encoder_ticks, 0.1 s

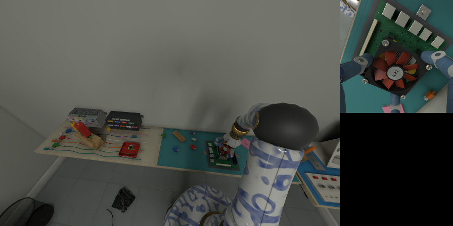R joints -15 28 -16 114 12 39 -27, 475 14 89, 0 0 -100, 95 32 0, 84, tips 0 -48 147, 47 24 147, -44 23 146. Torso joints 579. Base. Head 25 45. Camera 14 185 754, 64 30 -71, 42 -91 0
1878,2366,1867,3351,2184,2494,1742,84,0,-48,147,47,24,147,-44,23,146,579,0,0,2048,2333,2561

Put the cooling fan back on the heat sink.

1881,2371,1869,3347,2186,2492,1739,69,0,-43,146,30,20,145,-27,18,144,579,0,0,2048,2333,2561
